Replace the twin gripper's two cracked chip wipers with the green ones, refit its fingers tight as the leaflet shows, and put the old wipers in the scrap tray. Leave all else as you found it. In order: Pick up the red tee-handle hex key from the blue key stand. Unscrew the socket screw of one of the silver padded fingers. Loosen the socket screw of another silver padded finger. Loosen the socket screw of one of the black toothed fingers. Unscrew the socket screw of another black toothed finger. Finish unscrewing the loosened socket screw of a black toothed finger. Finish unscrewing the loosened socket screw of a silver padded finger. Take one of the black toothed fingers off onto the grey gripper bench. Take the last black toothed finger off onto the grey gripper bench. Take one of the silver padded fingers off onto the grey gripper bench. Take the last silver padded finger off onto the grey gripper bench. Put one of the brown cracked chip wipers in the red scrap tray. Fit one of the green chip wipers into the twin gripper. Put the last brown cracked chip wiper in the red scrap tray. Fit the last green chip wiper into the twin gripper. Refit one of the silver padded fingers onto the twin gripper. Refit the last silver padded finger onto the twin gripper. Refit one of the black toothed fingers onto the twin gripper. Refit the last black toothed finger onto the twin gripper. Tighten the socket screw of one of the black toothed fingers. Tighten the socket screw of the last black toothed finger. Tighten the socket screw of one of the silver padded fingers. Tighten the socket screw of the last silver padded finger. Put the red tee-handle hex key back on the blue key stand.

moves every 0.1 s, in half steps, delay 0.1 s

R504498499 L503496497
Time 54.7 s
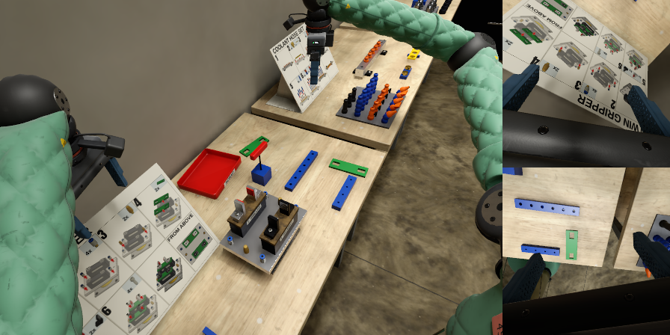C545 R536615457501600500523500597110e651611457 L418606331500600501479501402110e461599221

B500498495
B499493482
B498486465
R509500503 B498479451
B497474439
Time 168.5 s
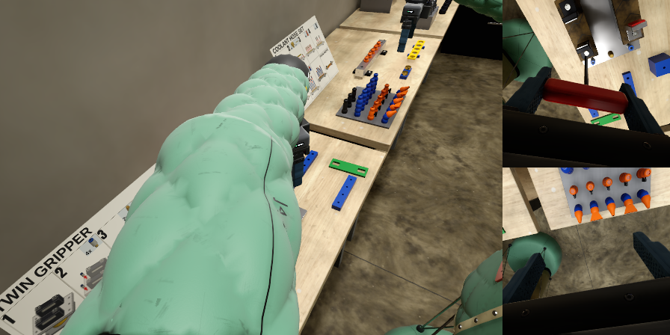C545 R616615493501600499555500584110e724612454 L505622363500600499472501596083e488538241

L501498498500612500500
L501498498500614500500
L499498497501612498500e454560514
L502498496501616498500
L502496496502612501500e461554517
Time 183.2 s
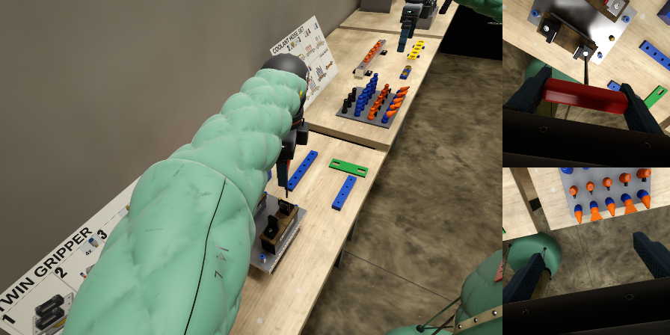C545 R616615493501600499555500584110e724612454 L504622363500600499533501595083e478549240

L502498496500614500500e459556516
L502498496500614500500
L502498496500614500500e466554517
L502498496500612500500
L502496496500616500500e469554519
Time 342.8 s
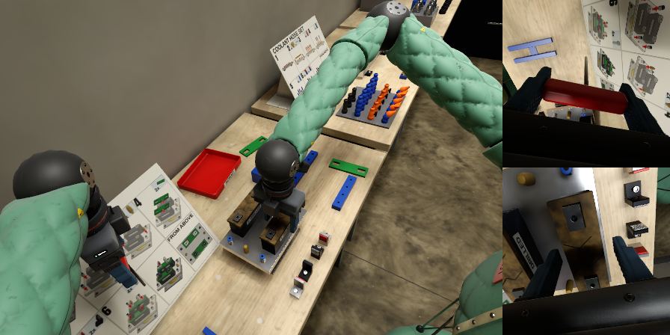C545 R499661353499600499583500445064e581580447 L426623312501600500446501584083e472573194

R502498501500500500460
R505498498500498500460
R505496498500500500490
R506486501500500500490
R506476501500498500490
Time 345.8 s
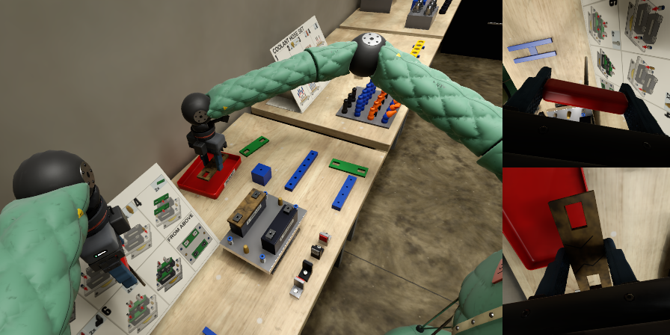C545 R448667418500600498589499454043e571600448 L426624312501600500446501584083e472573194

R437538577501496503500e435548460
R451536557
R472534536502498501500
R489520515
hold
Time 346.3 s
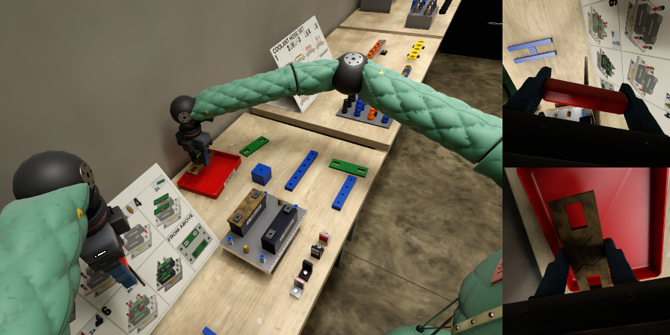C545 R434678434500600498590500457043e561609442 L426624312501600500446501584083e472573194

hold
hold
R502514501
R501532503
R501542503
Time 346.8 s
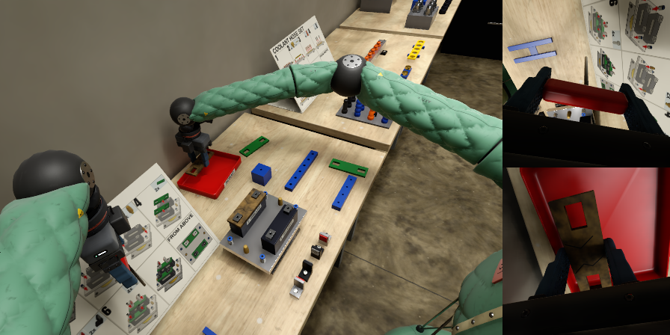C545 R433680435499600499590500457043e560611442 L426623312501600500446501584083e472573194

R502538501
R503530499
R502520501
R502508501
hold
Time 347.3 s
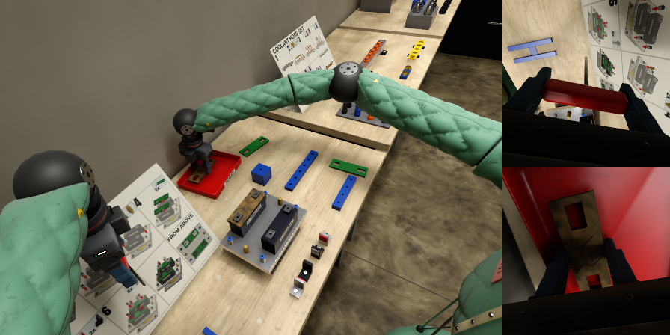C545 R433689435499600499590500457043e559616442 L426623312501600500446501584083e472573194

hold
R504496500500500500514
R504496500500500500508
hold
hold
hold
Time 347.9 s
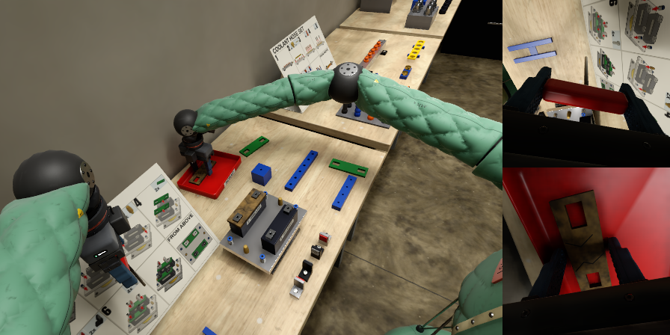C545 R433690435499600499590500457051e559616442 L426623312501600500446501584083e472573194

hold
R502492501
R504470502
R507442503
R526420501499508502500
R547418498499516502500
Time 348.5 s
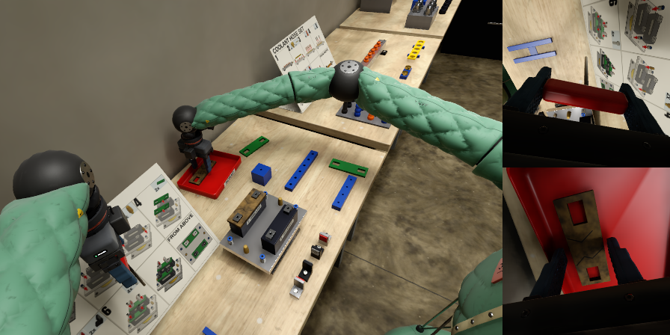C545 R433685435499600499590500457051e560613442 L426624312501600500446501584083e472573194

R576446498500526500500e551466533
R597476495500534500519e566472544
R608498496500538500500
R611502495498540499500
R610502496499540497500
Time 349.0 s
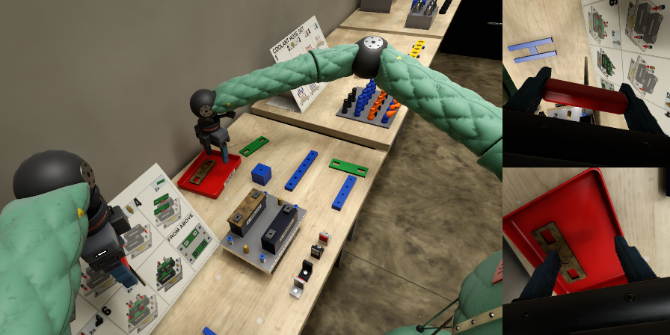C545 R453673434498600499577501436070e579602454 L426623312501600500446501584083e472573194

R613502495499540497500
R610498496500540500500e579488535
R607498497498540499500
R605496498498540499500
R606498499498540499500
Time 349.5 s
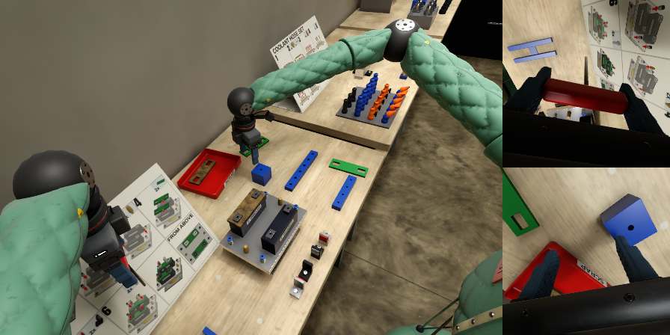C545 R480674433498600500550501413070e603598465 L426623312501600500446501584083e472573194

R605498498498540499500e576498522
R605500497499540497500e577498520
R605498494499540497500e577500519
R608502491498540499500e581504516
R608502491500540500500e582510514
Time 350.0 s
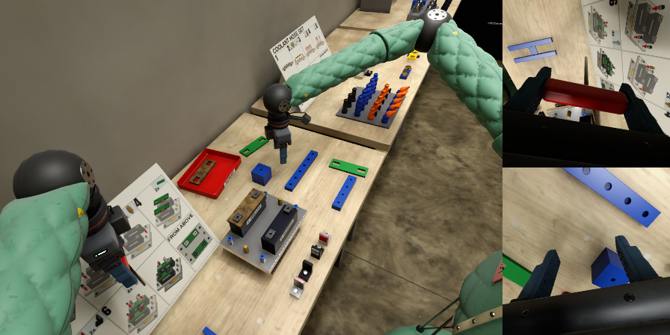C545 R507674432498600500516500401070e626596471 L426623312501600500446501584083e472573194

R605504494501538498500e580516513
R606502495498538499500e583520510
R608500496498540499500e591520508
R613498495498540499500e598524504
R613500495499540497500e597528501
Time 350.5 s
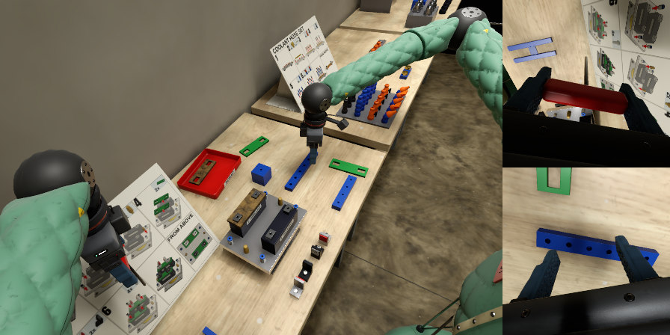C545 R534675430498600500480500402070e653600474 L426623312501600500446501584083e472573194

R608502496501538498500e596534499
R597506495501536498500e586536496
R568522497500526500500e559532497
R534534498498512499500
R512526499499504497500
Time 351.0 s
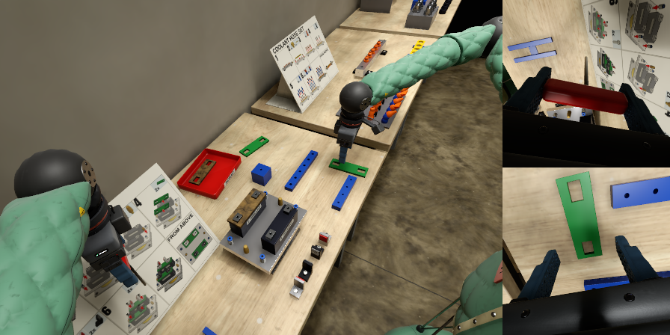C545 R559677429498600501450500413070e678608473 L426623312501600500446501584083e472573194

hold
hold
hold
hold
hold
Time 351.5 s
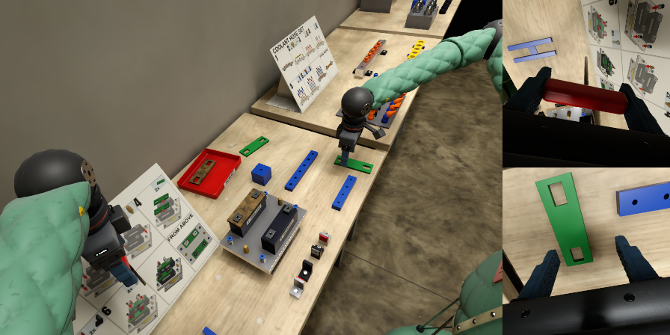C545 R561681429499600500449500414070e679610473 L426623313501600500446501584083e472573194

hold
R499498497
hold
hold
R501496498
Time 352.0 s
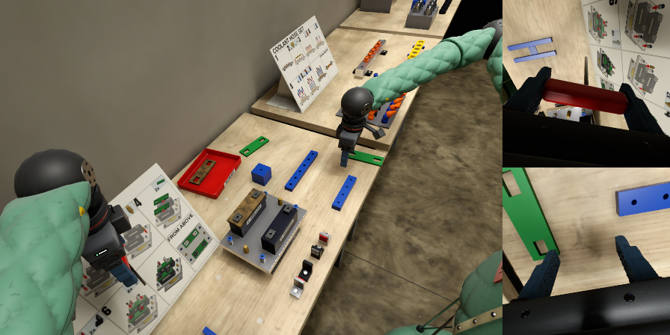C545 R561681429499600500449500414070e679610473 L426623313501600500446501584083e472573194

hold
R511498505
R530498516
R553498527500498500500
R573498537
R579498539502496501500
R565498531
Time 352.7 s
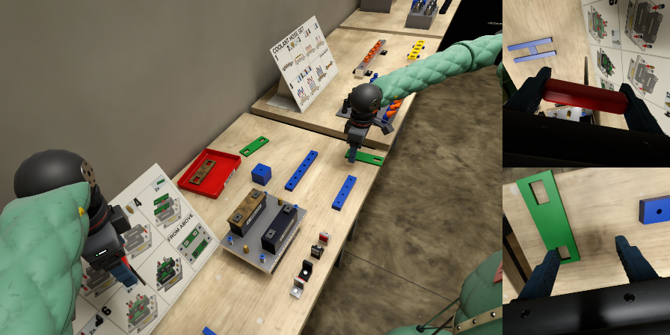C545 R570681434499600500450500414070e692617471 L426623313501600500446501584083e472573194

R539498516500498500500
R515498505
hold
hold
hold
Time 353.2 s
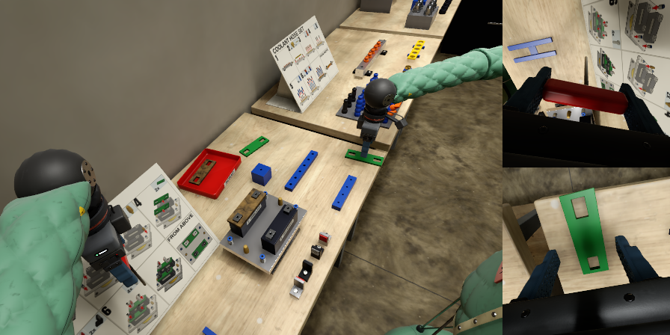C545 R579681439498600500451500413070e703625467 L426623313501600499446501584083e472573195

R499512497
R497530496
R495540496e483492508
R497538496
R497528496
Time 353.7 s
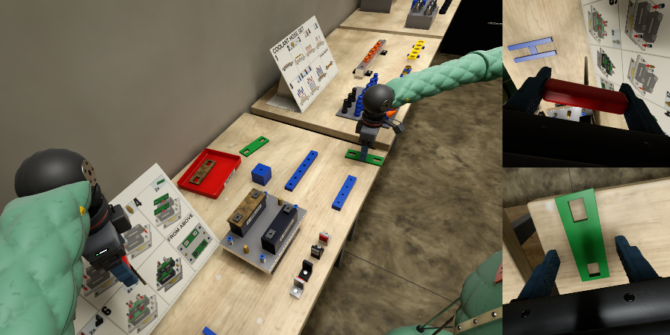C545 R579687439499600500451500413070e702625467 L426623313501600499446501584083e472573195

R499518497
R499506497
hold
hold
R501500498500500500460
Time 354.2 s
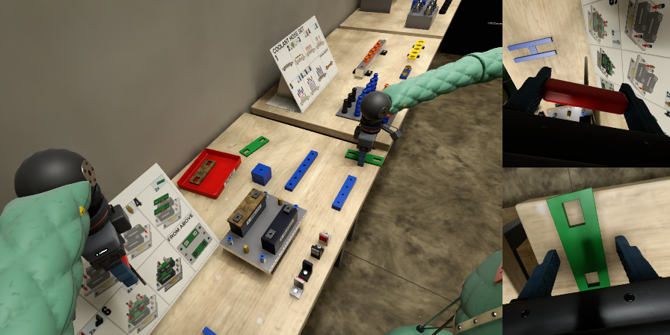C545 R578691438498600501451500413070e701625468 L426623313501600500446501584083e472573195

R501500498500500500460
R501500498500500500460
hold
R501500498500500500460
R501500498500500500490
R501498498500500500490
R501488498500500500490
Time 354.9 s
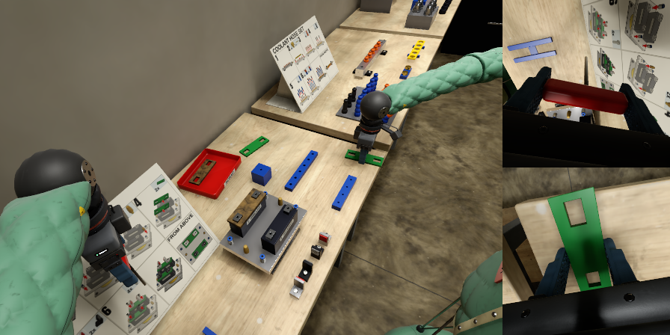C545 R578691438499600500451500413043e701625468 L426623313501600500446501584083e472573195

R502474496
R502468496
R502468496
R502480496
R499490497
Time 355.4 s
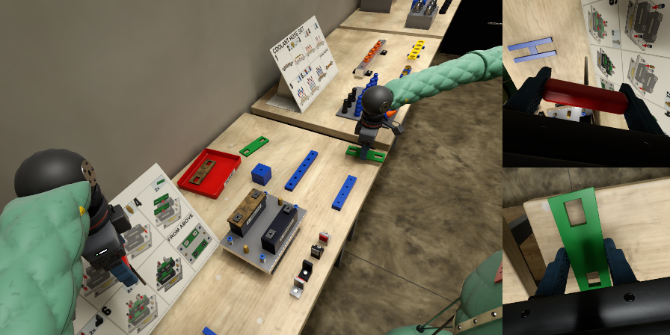C545 R578686438499600500451500413043e702624468 L426623313501600500446501584083e472573195

hold
hold
R494472489500496500500
R482448476502490501500
R460444453502478501500
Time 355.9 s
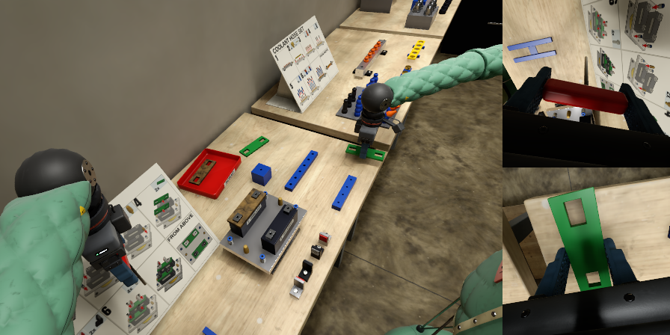C545 R577682437498600500453500412043e701623468 L426623313501600499446501584083e472573195

R440452430500468500500
R429460420498462499500e379428523
R428462422500460500500e380426516
R430460423500460500500e380430510
R427458420500460500500e374432505
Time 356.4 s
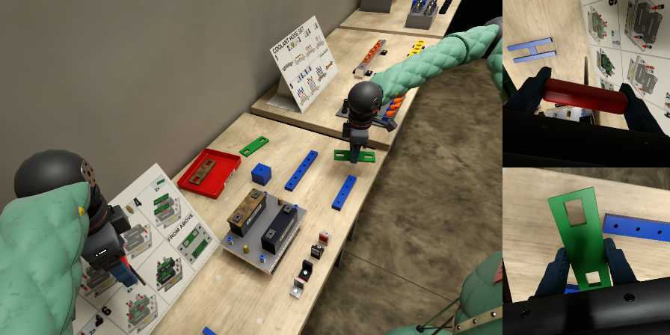C545 R561671419499600501482501402043e678608473 L426624313501600499446501584083e472573195

R427458419499460502500e375444499 L504496497502500501500
R428460422499460502500e378448491
R427462420499460502500e374450485
R428464418500460500500e372452480
R428464418500462500500e377460475
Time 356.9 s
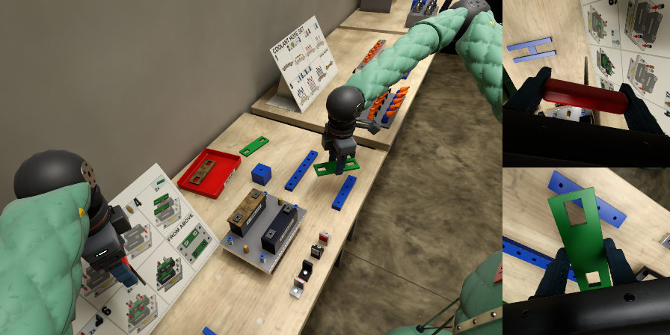C545 R541661398498600500519501402043e647592472 L426623312501600500446500584083e472573194

R426462417499460502500e378464469
R428464418499460502500e384470465
R432466419499460502500e387476463
R433476422497462501500e392488462
R432484424497460501500e392496462
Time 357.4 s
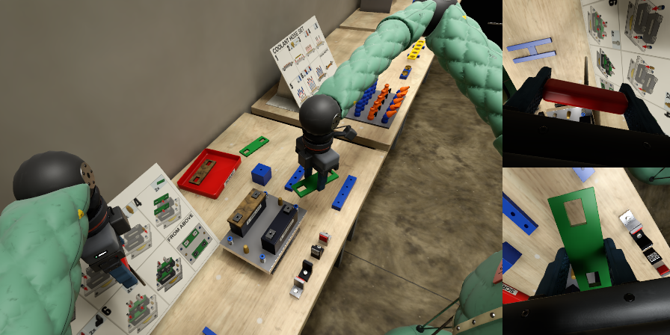C545 R522653377498600500552501415043e617581463 L426624312501600500446500584083e472573194

R435492427499460502500e397502460
R436490428498460504500e402504459
R437494431496464503500e409510459
R441502437496468503500
R459518456499478502500
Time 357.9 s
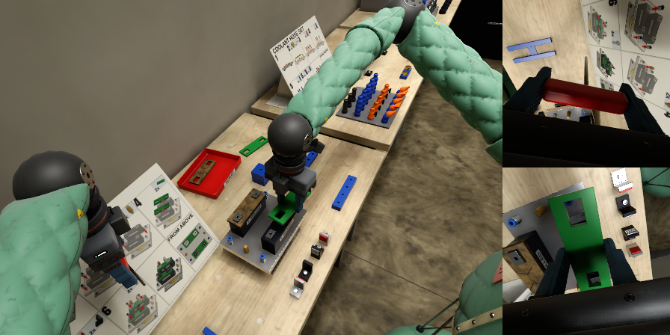C545 R504651358498600497578500438043e592579453 L426623312501600500446500584083e472573194

R479528479499488502500
R494520495
hold
hold
hold
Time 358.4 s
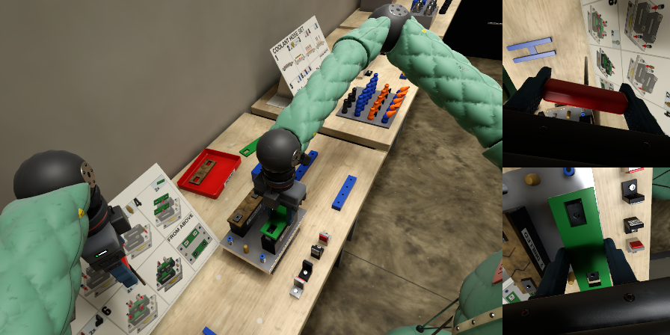C545 R500656354498600497583500444043e583583449 L426623312501600500446500584083e472573194

hold
hold
R504498502
R505498503
hold
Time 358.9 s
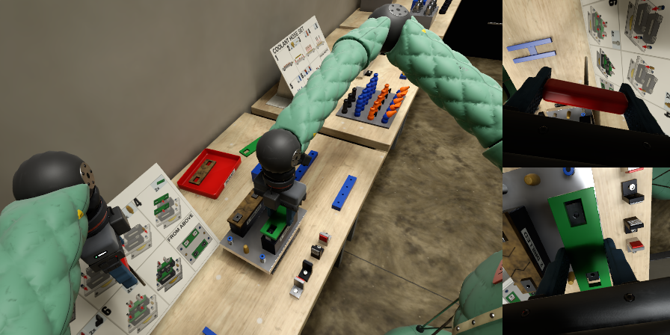C545 R500656354498600497583500444043e583583449 L426624312501600500446500584083e472573194

hold
R502496501
hold
R499500497
R494506495504500497500
R493508492
R496504494503500499500
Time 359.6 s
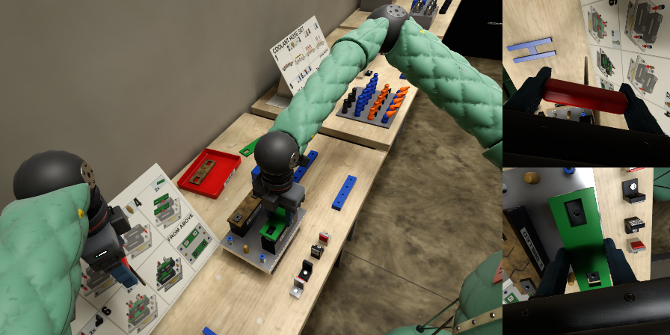C545 R499657353499600498583500444043e582583448 L426623312501600500446500584083e472573194

hold
R505500503
R505500504
hold
R499500502
